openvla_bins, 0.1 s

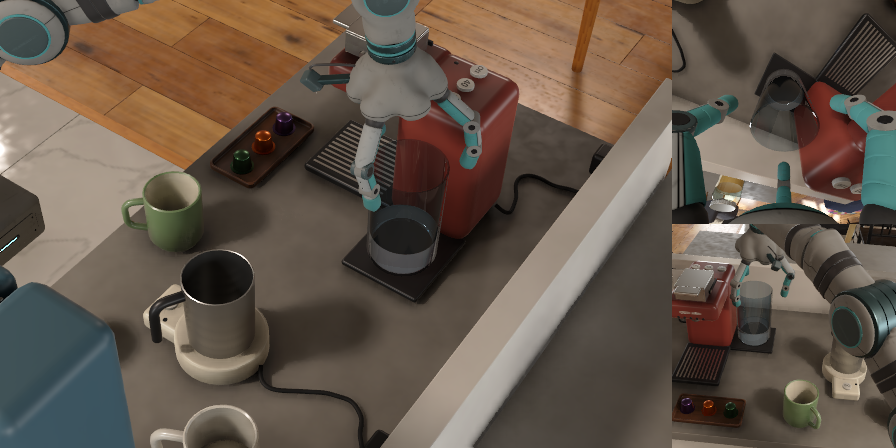R 91 -84 1460, 13 68 72, 56 -65 51, 140, tips 0 -80 179, 69 40 179, -69 39 179. Camera 1196, 3 -69 -73

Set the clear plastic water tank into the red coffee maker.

118 124 124 128 128 128 193 128 128 128 128 128 128 128 128 128
